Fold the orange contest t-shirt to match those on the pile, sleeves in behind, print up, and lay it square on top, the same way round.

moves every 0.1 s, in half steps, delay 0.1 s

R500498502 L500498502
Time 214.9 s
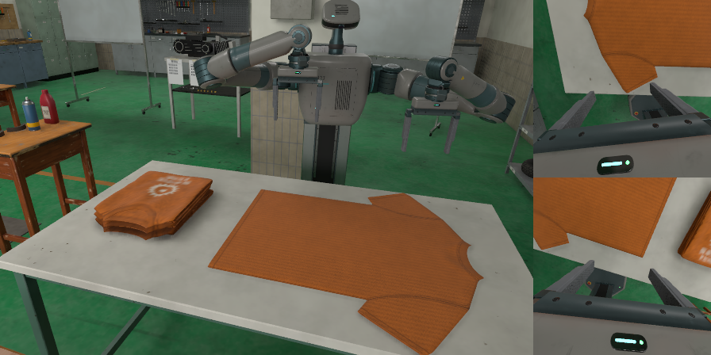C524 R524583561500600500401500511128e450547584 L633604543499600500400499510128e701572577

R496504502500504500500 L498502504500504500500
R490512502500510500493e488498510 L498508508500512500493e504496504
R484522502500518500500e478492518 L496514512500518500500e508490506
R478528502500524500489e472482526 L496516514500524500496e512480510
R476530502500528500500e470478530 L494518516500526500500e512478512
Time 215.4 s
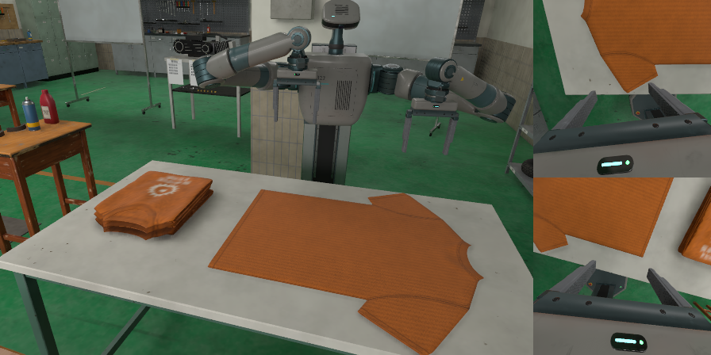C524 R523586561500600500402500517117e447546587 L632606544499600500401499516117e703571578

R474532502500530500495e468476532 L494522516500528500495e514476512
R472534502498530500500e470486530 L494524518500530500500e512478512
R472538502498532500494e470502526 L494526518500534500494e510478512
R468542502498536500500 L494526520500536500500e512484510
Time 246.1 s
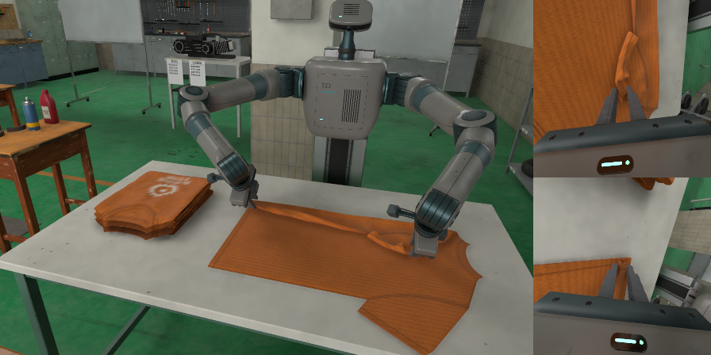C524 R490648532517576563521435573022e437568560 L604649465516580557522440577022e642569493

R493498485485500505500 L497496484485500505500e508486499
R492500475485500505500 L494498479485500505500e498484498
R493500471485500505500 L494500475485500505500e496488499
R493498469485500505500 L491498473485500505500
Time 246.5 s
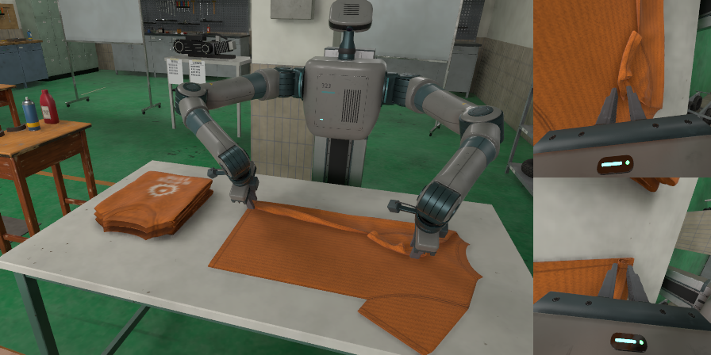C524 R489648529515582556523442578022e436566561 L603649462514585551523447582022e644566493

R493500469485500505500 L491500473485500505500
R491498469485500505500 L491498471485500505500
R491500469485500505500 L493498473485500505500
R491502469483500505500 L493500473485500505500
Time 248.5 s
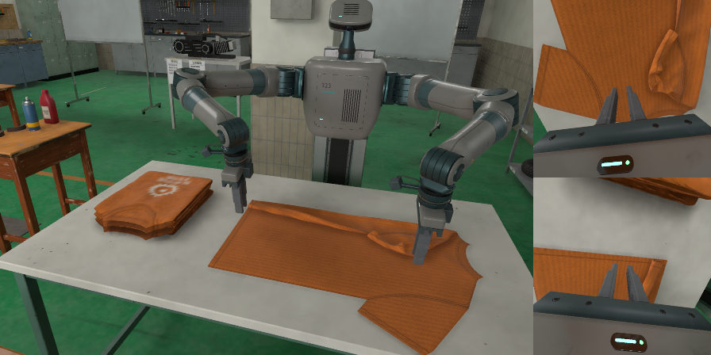C524 R481639504505598520528480594022e435555562 L596640443504599514527485595022e651555495

hold
R540500509496500501500 L508500523496488501500
R580500517492500501496 L514500544492476501505
R609500522489500504500 L519498562490468504500
R613498521489500504500 L519496566490464504500
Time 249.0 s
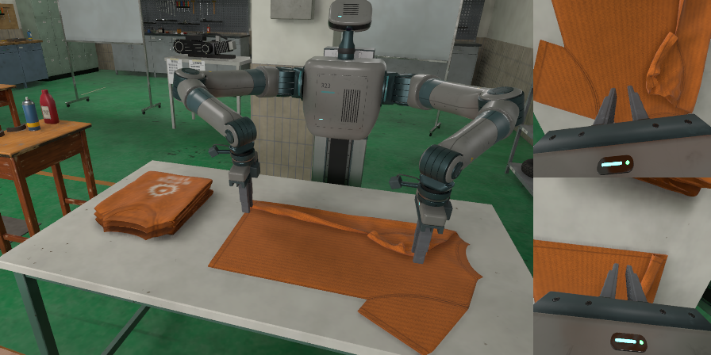C524 R491639506504599516528483595018e437554560 L598640448502599511517489598027e659554497

R609498520489500504500 L517496564491464506500e565484521
R603500519488500502496 L513500563490464504504
R597500520488500502500 L512500559490464504500
R591498519488500502500 L512500557490464504500
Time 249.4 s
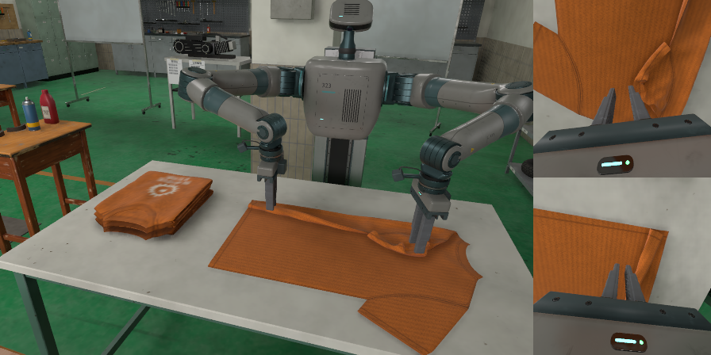C524 R509639509501600509528490595014e443553555 L600640458499600505497495600031e671551501

R586498518488500502500 L513498553490464504500
R582496516488500502496e544490464 L512498549490464504504
R573498514488500502500e545488466 L510498547492464503500
R565498513488500502500 L510500547492464503500
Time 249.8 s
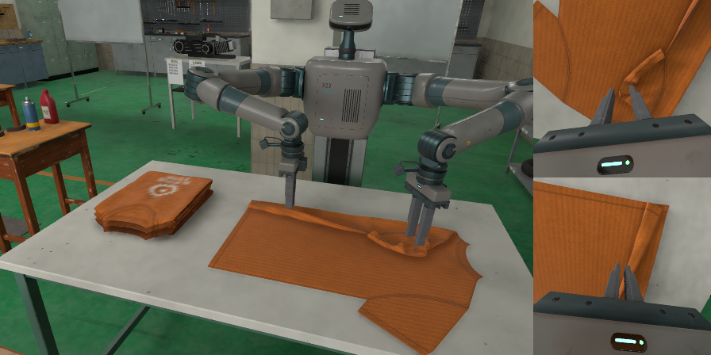C524 R521639511500600503528497596010e448552550 L602640465496600499478500598035e677550504

R555500515488500502500 L509498543490464504500
R547500514488500502500 L509498539490464504500
R539500514488500502500 L506498535490464504500e518494511
R530502511488500502503 L505500532490464504505
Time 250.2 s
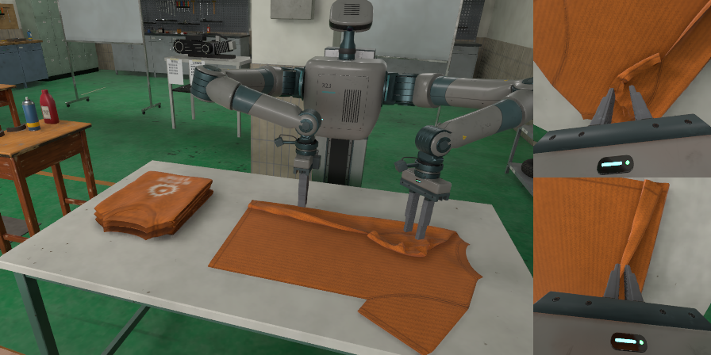C524 R531640513498600497528504596010e454550546 L604640472495600492458505591035e683550507

R522504510488500502500 L503502530490468504500
R514508512488500502495 L503506528490470504500
R510518512487500504500 L502514526493474505500
R508528511487500504500 L502526526493478505500
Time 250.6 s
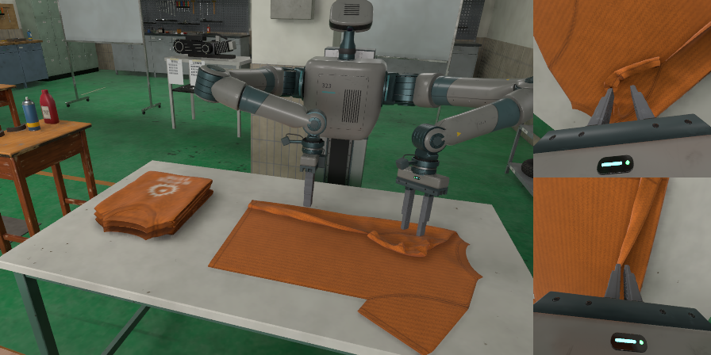C524 R535641514496599489528512595006e458550543 L605641477495599485440509580040e686550509

R506536509487500504500 L502536526493480507500
R503540508487500504500 L500542522491480508500
R501540506487500504500 L499540518491478508500
R499536504486500502500 L496534515491480506500
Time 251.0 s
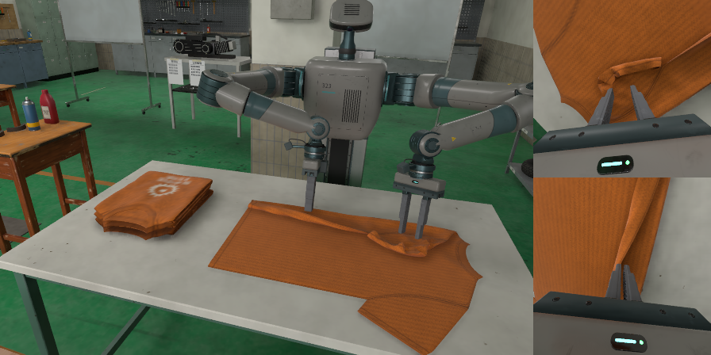C524 R536648516493598481528520594006e460554541 L605648480493598480431510571040e688554509

R496524503486500502500 L493524509493482505500
R492516503490500502500 L491514506495486505500
R484506503 L489504496
R470504505e478496514 L486500488e480498489
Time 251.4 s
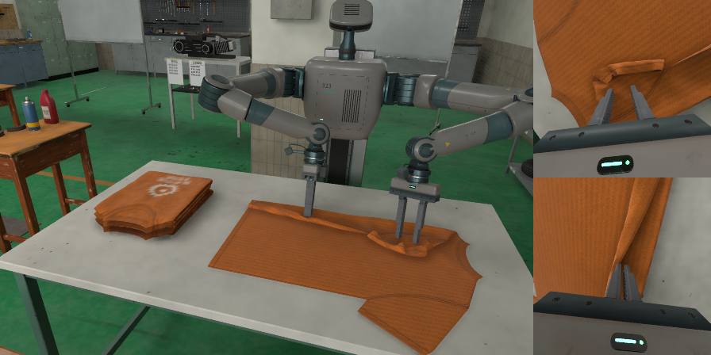C524 R535651516492597475528526593006e460557541 L604651481492597476424510564040e688557509

R455500508 L482500479
R439498511 L477500474
R429496510 L474500470
R423496511 L474498468
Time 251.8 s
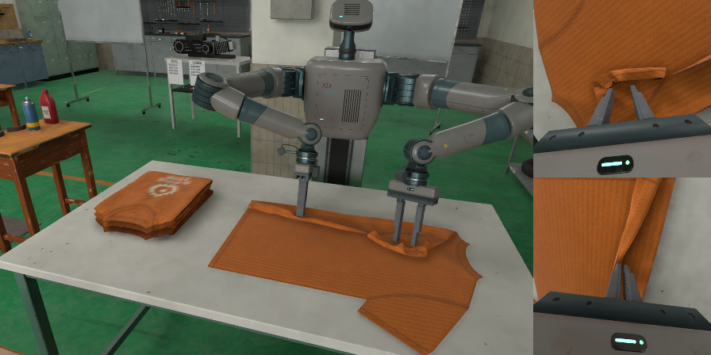C524 R526651517492597475528526593006e452556546 L601652477492597476424510564040e684557507

R420496510 L474498466
R420498510e439492555 L474498466
R424500507 L474498466498498500500
R426502507 L474498466
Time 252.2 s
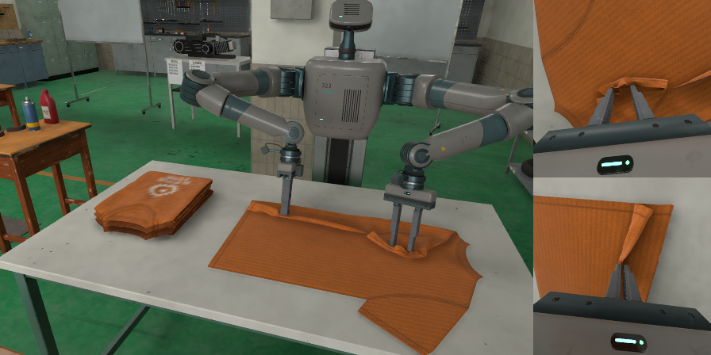C524 R514651518492597475528526593006e444556554 L597652471492597476424510564040e681557505

R424500507 L474498466498496500500
R420500510 L473498464500494502500
R419498510e448492564 L471498462500494502500e463500484
R419500510 L471500462500494502500e463498484
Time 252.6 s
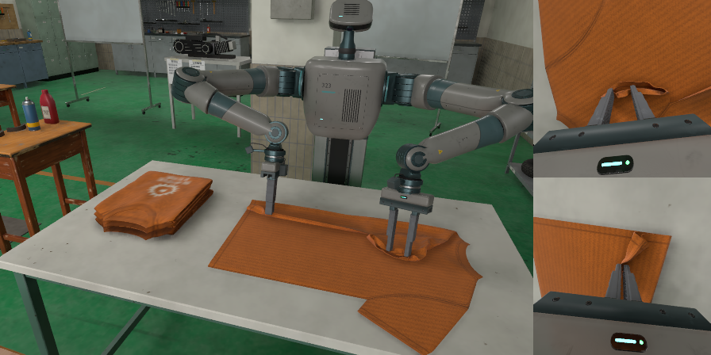C524 R500652519493597475528526593006e432555566 L592652464492597476422509562040e674557502

R422500505 L471500462
R427500502 L473498460498494502500
R435498497 L475496462
R442496496 L477498463498494502500
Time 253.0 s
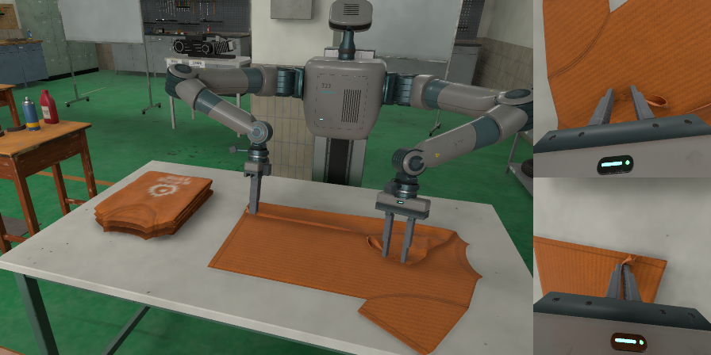C524 R488652519493597475528526593006e425554576 L587652458492597476420508559040e668557499

R454494490 L482496467498492502500
R463492484504500499500 L483494471498490502500
R469484475508500499500 L485484472497490505500
R474476468510500498500e510476488 L485476472497488505500
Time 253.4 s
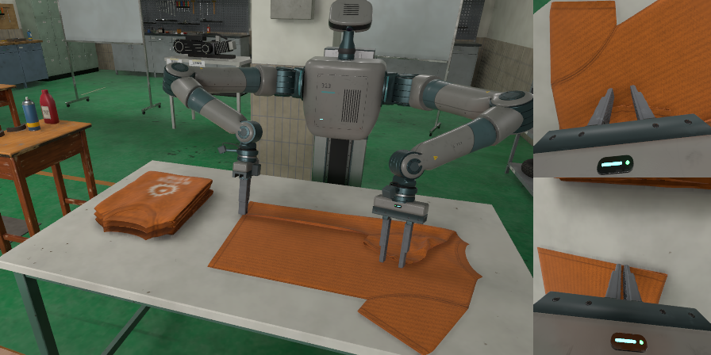C524 R480651517493597477528524593006e423553581 L584651452492596475417508555040e665558498

R475466462510500498500 L487464474497488505500
R475460460510500498500 L487456474497488505500
R476452453510500496500 L492450477495488505500
R478450453510500496500 L492450479495488505500e492476499
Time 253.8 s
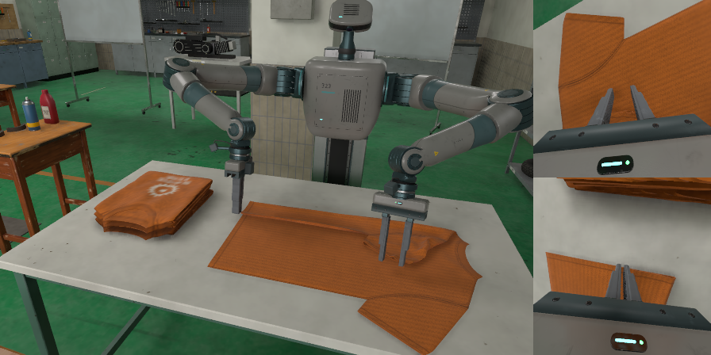C524 R476645510494598483528518594006e424549579 L582645448491596472413506549040e663556498

R486462464 L498464486
R495478481504500499500
L502494500
hold
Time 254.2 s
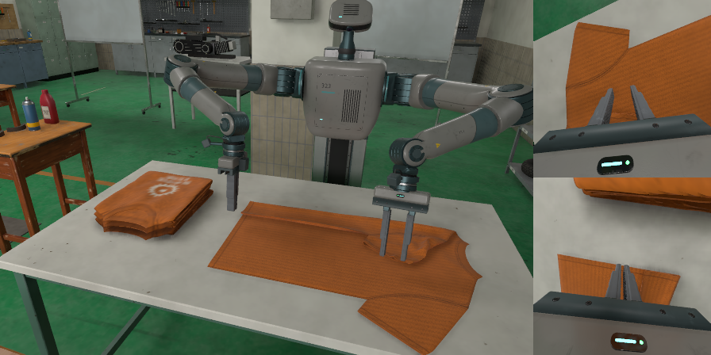C524 R474640505496599486528514595006e426546577 L582641446491595471411506546040e663553498

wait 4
L500498500
hold
hold
hold
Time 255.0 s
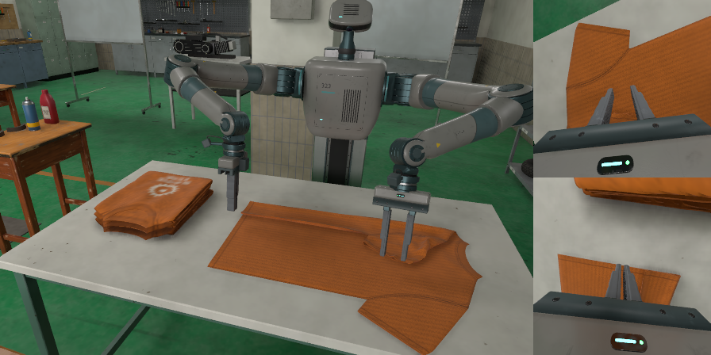C524 R474640505496599486528514595006e426546577 L582641445491595471411506546040e663553498

R500498488502500500504 L502498486498498502500
R499498470502500500508 L500496467496496503500
R498498454504500499500 L501496449495494505500
R496498444504500499506 L500496439495494505500
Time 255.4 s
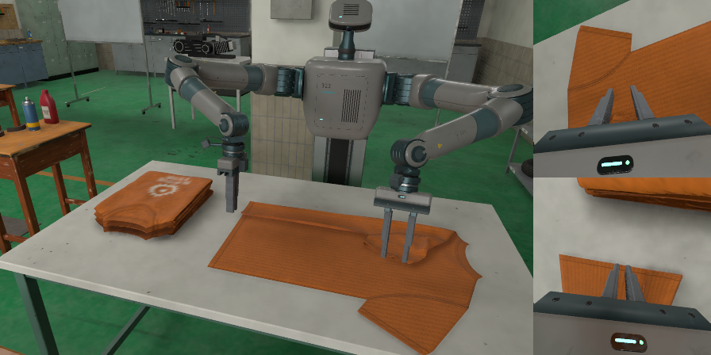C524 R474641501496599488528513595014e428547574 L581641441490595469411505545040e662554497

R495498436504500499500 L501498433495492505500
R494498430504500499507e539504446 L500496429493492505500
R492500428506500499500 L499496423491490506500
R491498426506500499507 L500496419491490506500e464514490
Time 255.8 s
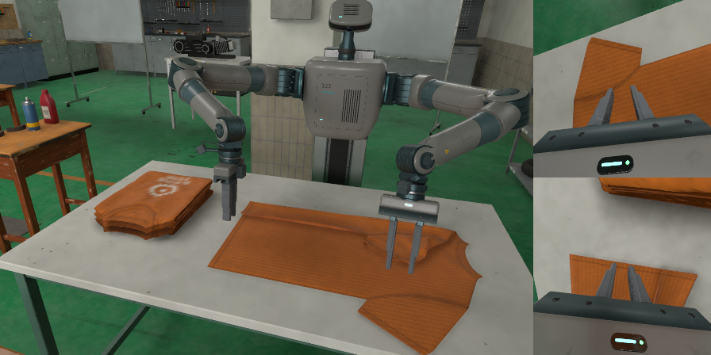C524 R473641491497599490528510595027e431548568 L581640431489594466409504541040e660556497

R493500426506500499500 L502498418491490506500e462514490
R493500424506500497506 L502496416491490508504
R492502428506500497500 L502496418489490508500
R492500432506500499500 L499496421491490508500
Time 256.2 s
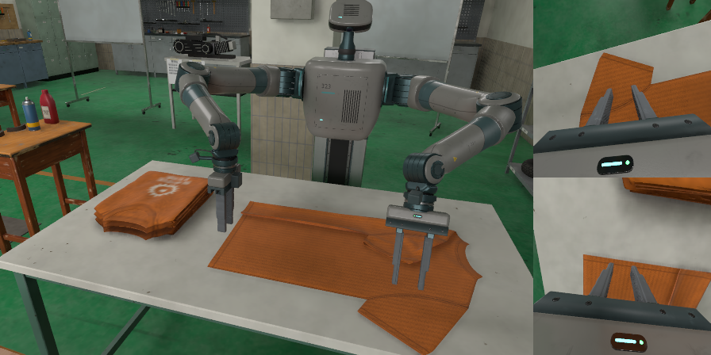C524 R471641477498600495528505596040e441551557 L581640415488591461406502535044e653559495

R491502439 L497502425491492506500
R492508444502500500500 L496508430492494503500
R493514448502500500500 L495514436494494503500
R494520452 L496518442496494503500
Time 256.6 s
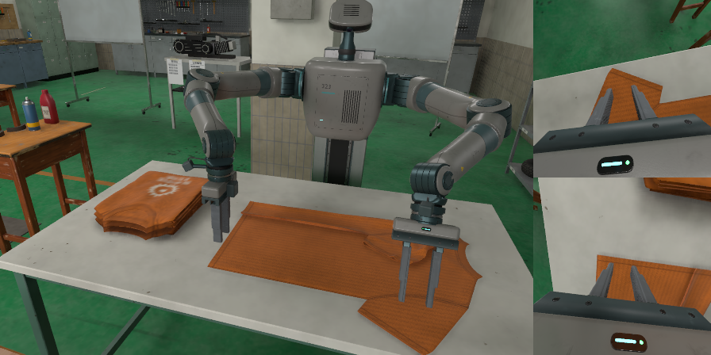C524 R470642468499600498528502596040e448554550 L581641404487590458405501531044e648562494

R494524456 L495522446496496503500
R495522462500500500500 L496524452496496503500e430532496
R497520470502500500500 L495522460e435532501
R498516476 L496516466496496503500
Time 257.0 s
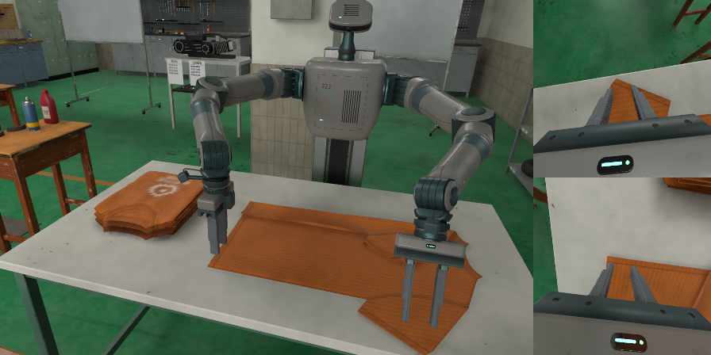C524 R469646459500600499528501596040e457560543 L580646393486589456404499528044e636568493

R498512486 L499512480
hold
hold
hold
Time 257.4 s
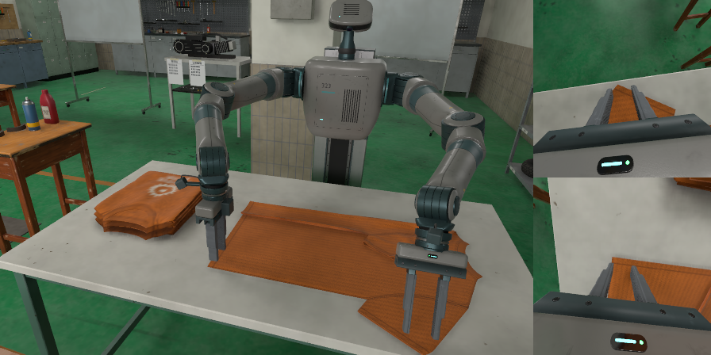C524 R469648457500600500528500596040e460562541 L580648390486588455404499527044e632571493

hold
hold
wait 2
L499496506
hold
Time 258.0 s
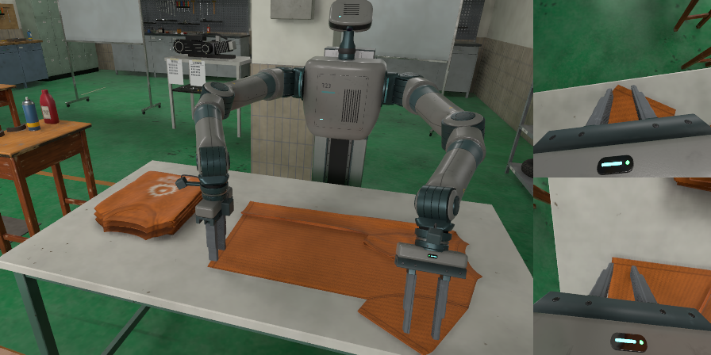C524 R468648457499600500528500596040e460562541 L580648390486588455404499527044e632571493

hold
hold
R501500504 L501502504
R501506504 L501506504
R501510504 L501510504
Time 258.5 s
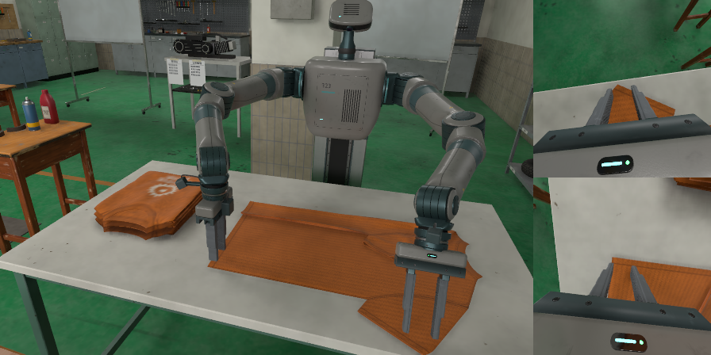C524 R468649457499600500528500596040e460562541 L579648390486588455404499527044e632571493

R501514506 L501512504
R501516506 L501516504
R499516508 L501518504
R499516506 L501518504
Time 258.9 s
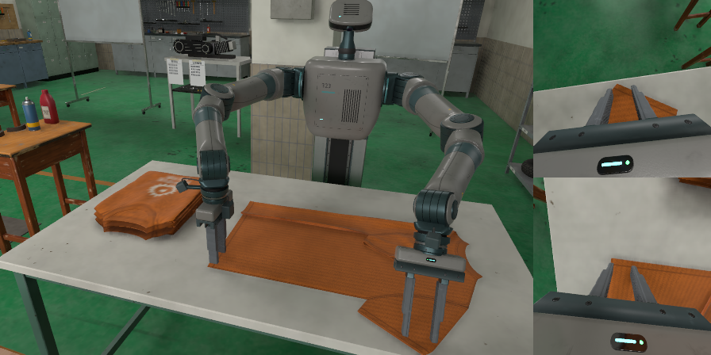C524 R468652458499600500528500596040e460564541 L580651390486588455404499527044e631573493

R501514506 L501516504
R503514506 L501514504498500498500
R503510506 L501510504
R501506506
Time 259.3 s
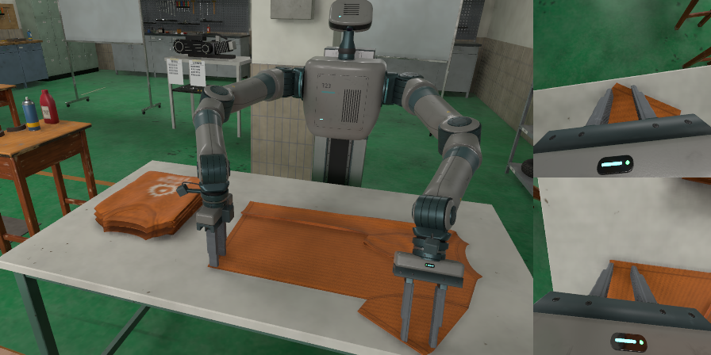C524 R469654458499600500528500596040e460565541 L579654390487588455404500527044e631574493

hold
hold
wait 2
R501500504 L501504506
R501500506500500500496 L499504506502500500496
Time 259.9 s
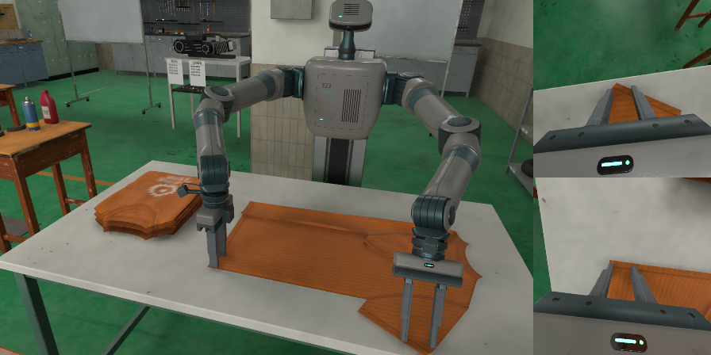C524 R468654459500600500528500596040e460566541 L579654390487588454404500527044e631575493

R501500508
R501500508500500500495 L497504507502500500495
R504498510
R504498510500500502496 L497504505500500500495
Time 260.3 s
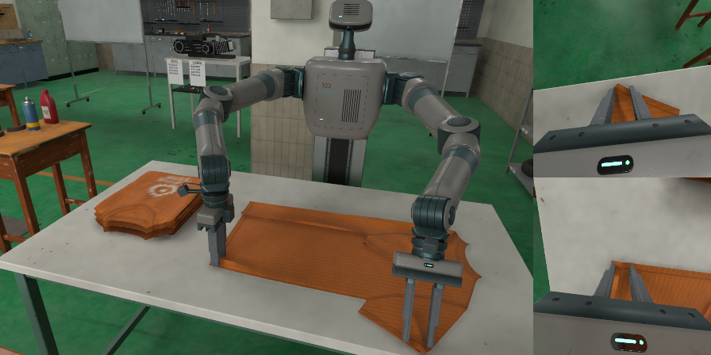C524 R469654459499600500528500596031e459565542 L579654390487588455404499527035e630575493

R504498510
R501498508500500500496 L497504505500502500495
R501498508
R501500508500500500496 L497504507500500500495
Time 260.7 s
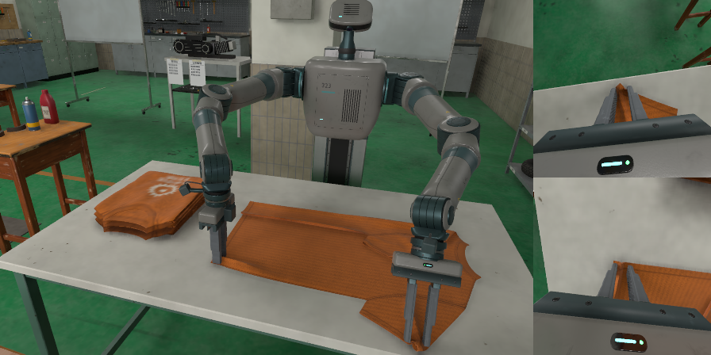C524 R469654461499600500528500596023e458565542 L579654391486588455404499528025e630575493

R501500508
R501500508500500500495 L499504506500500500496
R502500510 L499504506
R504500510500500500496 L499504506502500500495
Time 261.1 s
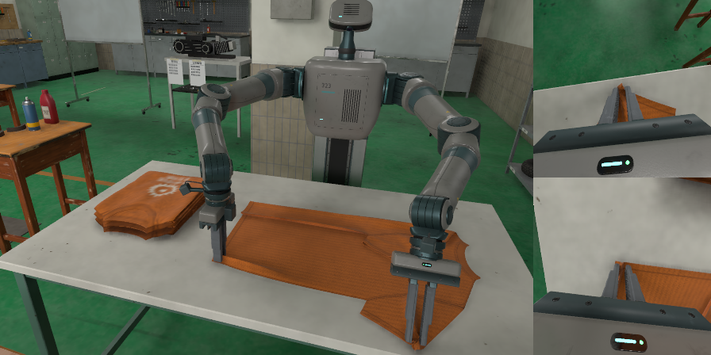C524 R469654462499600500528500596014e457564543 L578654391486588454404499528016e631575493

R504498510
L497504505
L497504505500500500500
R501500504
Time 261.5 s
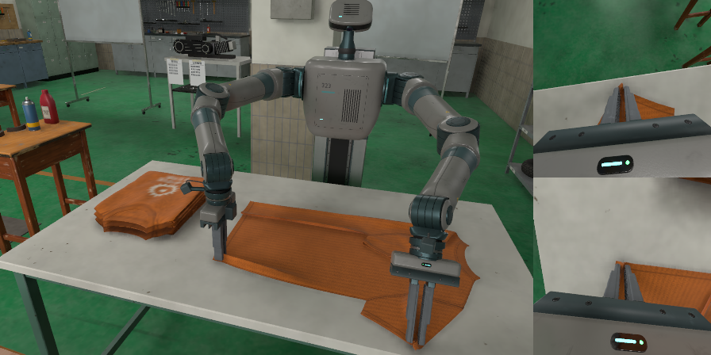C524 R470654462499600500528500596010e456564544 L578654391486588455404499528011e630575493

hold
R501500504500500500497 L501504504500500500497
R500500502500500500505
hold
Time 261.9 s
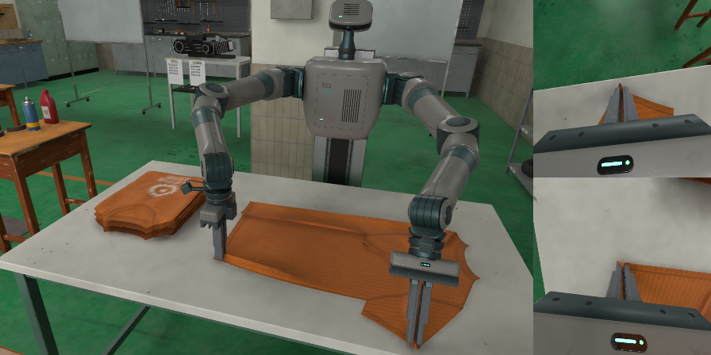C524 R470654463499600500528500596006e456564544 L578654391486588454404499528006e630575493

hold
hold
R500498502500500500495 L501504504500500500495
hold
hold
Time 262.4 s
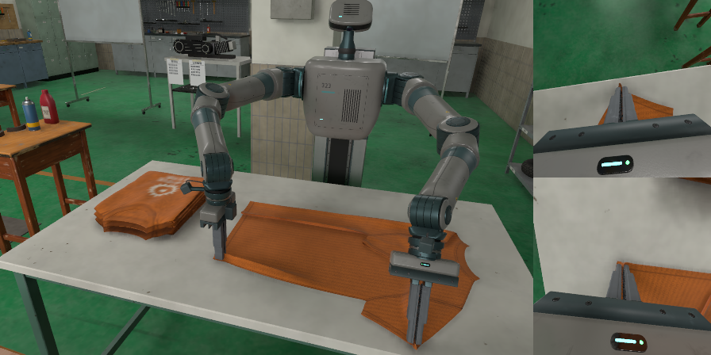C524 R470654463499600500528500596004e456564544 L578654391486588454404499528003e630575493

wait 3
R501496504498500500500 L503496506
R501492504 L503486508
R501490504496500501500 L504476511
R501488506 L504464513498500500500
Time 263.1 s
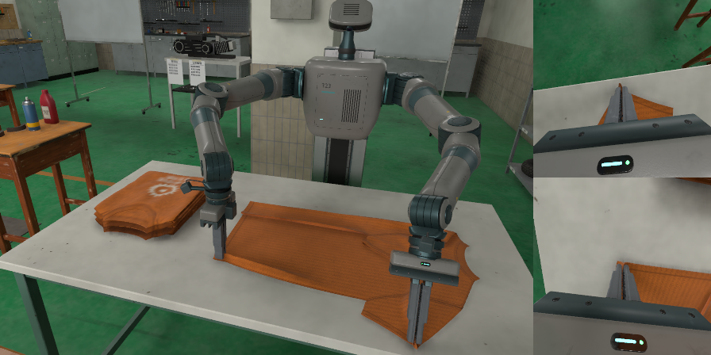C524 R470654463499600499528501596004e455563544 L578653391486588455404499528003e632574493

R503486508496500501500 L507458515
R503486508 L507456517498500500500e522470500
R503484508496500501500 L507456519498500500500
R503484508496500501500 L510456523498500500500
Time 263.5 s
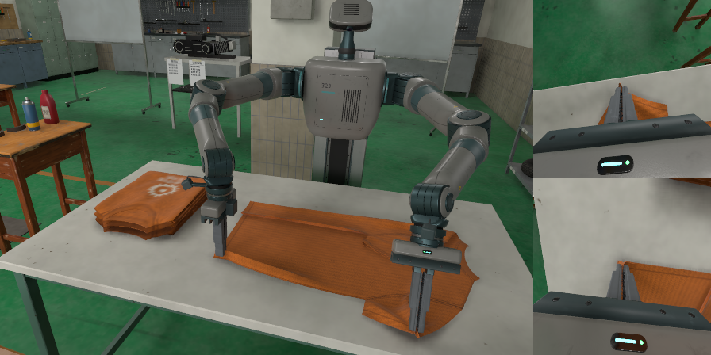C524 R470652464499600498528503596004e453561546 L579646394486587453404500528003e637568493

R501482508 L510452525498500500500
R502482510496500501500 L513450528498500500500
R502484510494500503500 L513448530496500501500
R504484510490500504500 L516448534
